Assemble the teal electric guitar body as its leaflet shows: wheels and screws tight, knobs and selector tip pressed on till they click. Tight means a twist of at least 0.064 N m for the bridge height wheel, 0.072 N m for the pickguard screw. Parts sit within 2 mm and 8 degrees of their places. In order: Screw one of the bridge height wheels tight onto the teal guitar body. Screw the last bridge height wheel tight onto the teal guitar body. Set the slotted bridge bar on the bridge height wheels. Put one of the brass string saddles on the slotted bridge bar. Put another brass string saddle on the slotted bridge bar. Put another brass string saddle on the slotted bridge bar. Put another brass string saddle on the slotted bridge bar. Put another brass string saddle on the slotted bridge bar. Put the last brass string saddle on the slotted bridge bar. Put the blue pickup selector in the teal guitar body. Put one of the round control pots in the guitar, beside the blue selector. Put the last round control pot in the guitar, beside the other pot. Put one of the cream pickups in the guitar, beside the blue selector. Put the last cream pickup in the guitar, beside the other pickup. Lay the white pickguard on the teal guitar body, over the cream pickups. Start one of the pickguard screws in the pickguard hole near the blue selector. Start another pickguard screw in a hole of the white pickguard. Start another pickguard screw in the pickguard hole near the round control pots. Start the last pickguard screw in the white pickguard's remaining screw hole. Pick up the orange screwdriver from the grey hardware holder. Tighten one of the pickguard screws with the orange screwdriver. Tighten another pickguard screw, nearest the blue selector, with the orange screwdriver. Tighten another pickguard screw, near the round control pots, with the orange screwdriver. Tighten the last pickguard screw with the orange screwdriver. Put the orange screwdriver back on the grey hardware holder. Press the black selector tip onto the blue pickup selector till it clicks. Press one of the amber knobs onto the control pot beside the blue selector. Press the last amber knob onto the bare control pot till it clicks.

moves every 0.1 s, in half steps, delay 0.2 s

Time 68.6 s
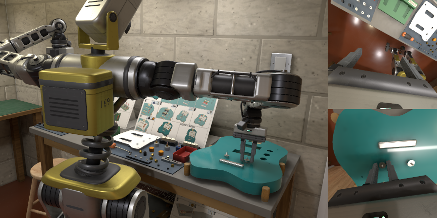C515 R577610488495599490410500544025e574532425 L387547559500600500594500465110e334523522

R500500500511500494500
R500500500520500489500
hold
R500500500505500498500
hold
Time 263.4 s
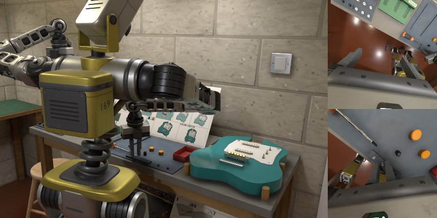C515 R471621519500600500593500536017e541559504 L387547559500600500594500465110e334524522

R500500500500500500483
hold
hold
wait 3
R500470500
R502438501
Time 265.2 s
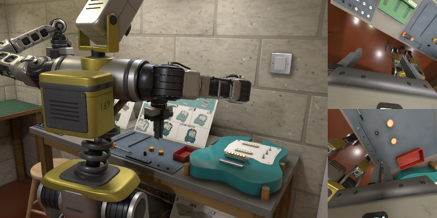C515 R498598513500600500570500571008e565544486 L387547559500600500594500465110e334524522

R601500476500452500500
R603500477499452497500
R604502475499452497500
R604502475500452500500
R602500474500452500500
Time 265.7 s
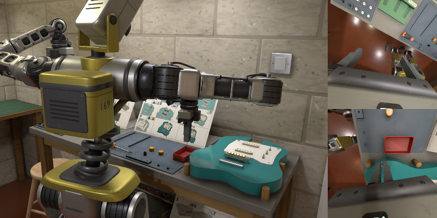C515 R526598506500600500533500594008e577538455 L387547559500600500594500465110e334524522

R601500476500452500500
R601500476501452498500
R601500476499452497500
R604500475498450499500
R604500475500450500500
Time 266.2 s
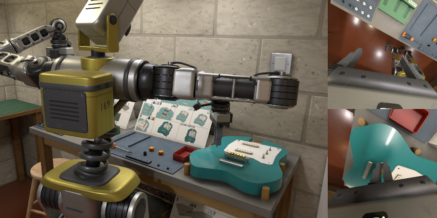C515 R554599499499600500489499599008e575534430 L387547559500600500594500465110e334524522

R601500476500452500500
R601500476501452498500
R601502476501452498500
R597506476499454497500
R569526483498466499500
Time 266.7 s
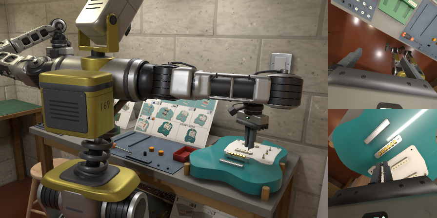C515 R582599492499600500446499584008e573531421 L387547559500600500594500465110e334524522

R539542491500480500500
R517532497
hold
hold
hold
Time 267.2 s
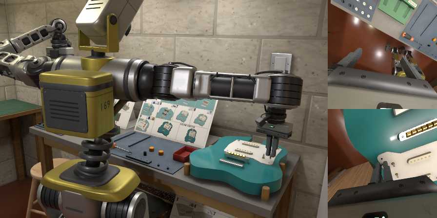C515 R598605488499600500426500568008e573532423 L387547559500600500594500465110e334524522

hold
hold
hold
R494508495
R489514491
R493516492
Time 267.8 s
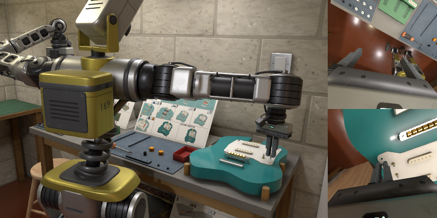C515 R598605488500600500426500568008e573532423 L387547559500600500594500465110e334524522

R499512497
R500512500
R500510500
R500506500
hold
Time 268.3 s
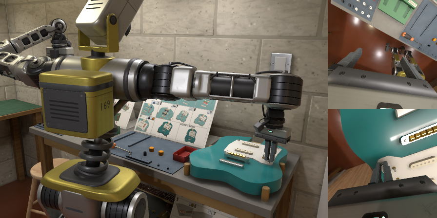C515 R597609486500600500426500568008e573532422 L387547559500600500594500465110e334524522

hold
R500504500
R500508500500508500500
R500506500500546500500
R500502500500586500500
R498502499500604500500
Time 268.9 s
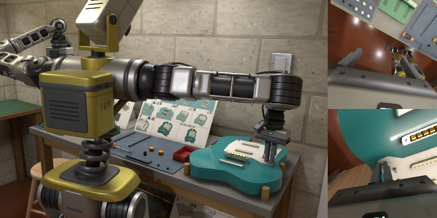C515 R597610486500600500428500569008e573532422 L387547559500600500594500465110e334524522

R498502499500608500500
R498502499500610500500
R500502500500610500500
R500502500500608500500
R499502502500608500500
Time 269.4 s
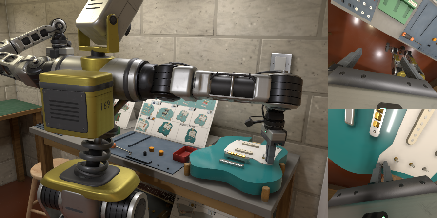C515 R597610486500600500513500599008e573532422 L387547559500600500594500465110e334524522

R499502502500608500500
R499502502500608500500
R500502500502610501500
R500502500502610501500
R499502502500608500500
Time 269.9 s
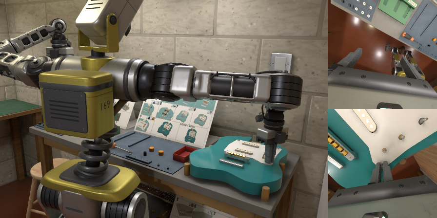C515 R597610486500600500591500541008e573532423 L387547559500600500594500465110e334524522

R499502502500608500500
R499502502500610500500
R500502500500610500500
R500502500500608500500
R500502500500608500500
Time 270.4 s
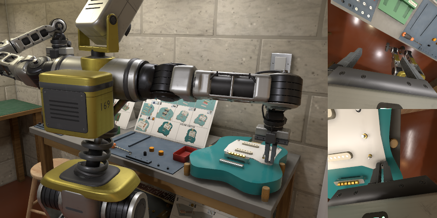C515 R597610486500600500582500442008e573532422 L387547559500600500594500465110e334524522

R500502500500610500500
R500502500500610500500
R500502500500608500500
R500502500500608500500
R500502500500610500500
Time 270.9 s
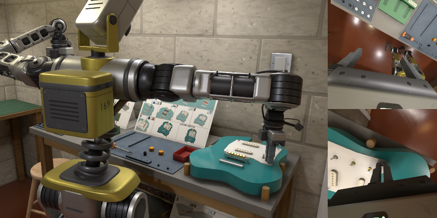C515 R597610486500600500492500400008e573532422 L387547559500600500594500465110e334524522

R500502500500610500500
R500502500500608500500
R500502500500600500500
R500502500500564500500
hold
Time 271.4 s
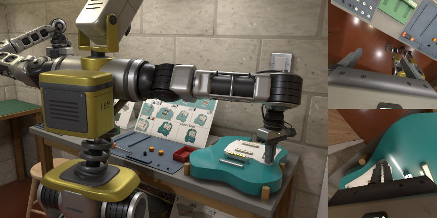C515 R597610486500600500411500455008e573532422 L387547559500600500594500465110e334524522

hold
hold
R500502500500500500515
R500502500500500500509
hold
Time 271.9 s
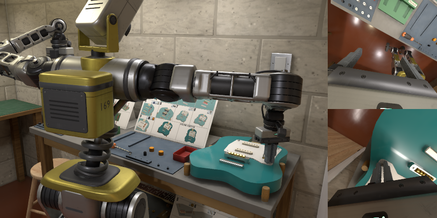C515 R597610486501600500402501482008e573532422 L387547559500600500594500465110e334524522

hold
R498484499
R496458500
R474450508500484500500
R439464518500454500500
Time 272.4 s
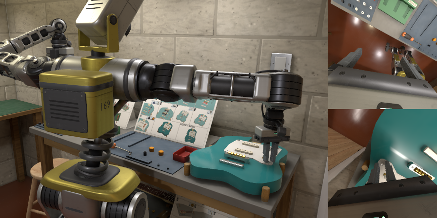C515 R596608486500600500402500482017e573531422 L387547559500600500594500465110e334524522

R414484525500434500500
R404494527499428502500
R399500529499426502500
R399502529500426500500
R399500529500428500500
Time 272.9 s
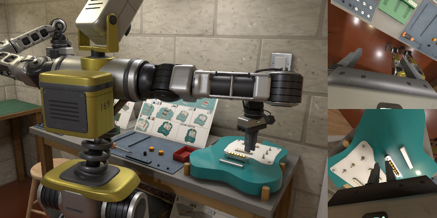C515 R577601492500600500423500437017e573530421 L387547559500600500594500465110e334524522

R399500529499428502500
R399500529499426502500
R400500527500426500500
R399500529500428500500e508534574
R399500529499428502500e503534585
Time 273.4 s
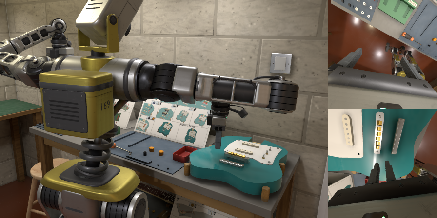C515 R549602500500600500482500402017e576537432 L387547559500600500594500465110e334524522

R399500529499426502500e495540592
R400500527500428500500
R400500527502428501500
R399500529502426501500
R399500529500426500500
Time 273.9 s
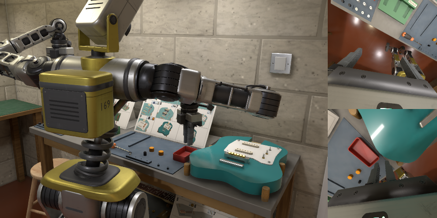C515 R521602508501600500550500413017e575548456 L387547559500600500594500465110e334524522

R399500529500428500500
R399500529499428502500
R400500527499428502500e432506596
R400500527500428500500
R399500529500428500500
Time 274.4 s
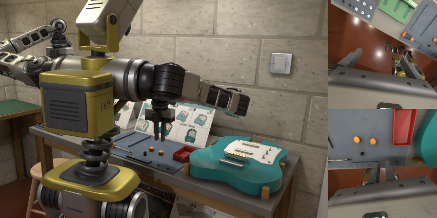C515 R493602516500600500594500466017e561556486 L387547559500600500594500465110e334524522

R404508527502428501500
R411522526501432503500
R434538518499450502500
R465554508499476502500
R488548503
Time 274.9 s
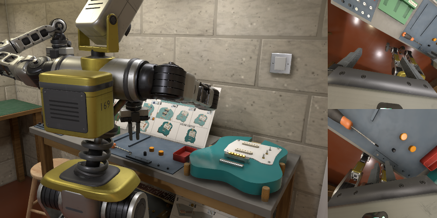C515 R468605523500600500595500531017e540556507 L387547559500600500594500465110e334524522

R497524501502500501500
R500506500
hold
hold
hold
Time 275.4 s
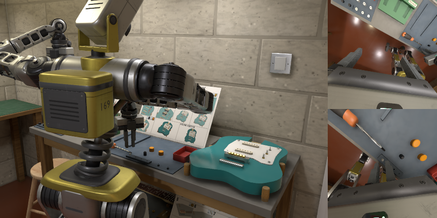C515 R465613524500600500593500537017e535560508 L387547559500600500594500465110e334524522

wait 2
R500520500
R500538500
R501540498
R500530500
R500516500
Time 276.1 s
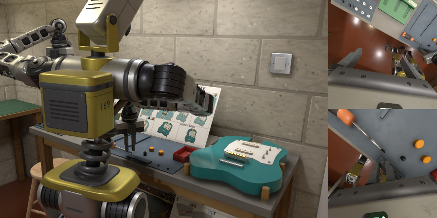C515 R465618524500600500593500537017e535562507 L387547559500600500594500465110e334524522

R498506499
hold
R500500500500500500483
hold
hold
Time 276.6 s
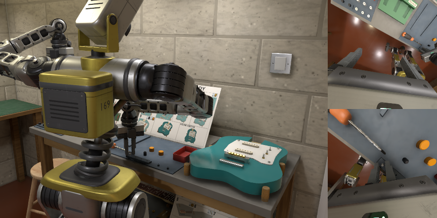C515 R465621523500600500593500537016e535564506 L387547559500600500594500465110e334524522

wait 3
R500472500
R500440500
R503418499
R510412498500496500500
R537428497500474500500
